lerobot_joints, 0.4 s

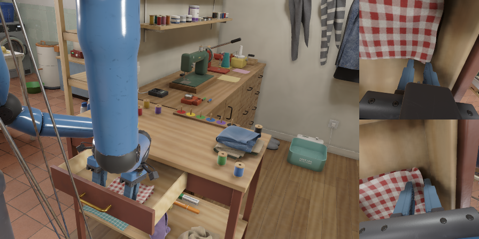R joints -25 -2 74 7 -82 -66, 320 -73 743, -21 4 -98, -98 0 21, 22. L joints -25 -2 73 7 -81 -67, 320 73 740, -20 -4 -98, -98 1 20, 22. Torso joints 795. Base. Camera -302 -546 1419, 82 40 -42, 46 -88 7
{"right_j1.pos": -25.3, "right_j2.pos": -1.8, "right_j3.pos": 73.6, "right_j4.pos": 7.0, "right_j5.pos": -81.9, "right_j6.pos": -65.9, "right_grip.pos": 23, "left_j1.pos": -25.3, "left_j2.pos": -1.7, "left_j3.pos": 73.0, "left_j4.pos": 6.9, "left_j5.pos": -81.1, "left_j6.pos": -66.7, "left_grip.pos": 23, "t1.pos": 794.7, "forward.pos": 0.0, "left.pos": 0.0, "turn_left.pos": 0.0}

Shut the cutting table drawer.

{"right_j1.pos": -25.3, "right_j2.pos": -3.5, "right_j3.pos": 80.1, "right_j4.pos": 6.6, "right_j5.pos": -85.7, "right_j6.pos": -65.4, "right_grip.pos": 23, "left_j1.pos": -25.4, "left_j2.pos": -3.3, "left_j3.pos": 79.6, "left_j4.pos": 6.5, "left_j5.pos": -85.1, "left_j6.pos": -66.0, "left_grip.pos": 23, "t1.pos": 794.7, "forward.pos": -0.2, "left.pos": 0.0, "turn_left.pos": 0.0}
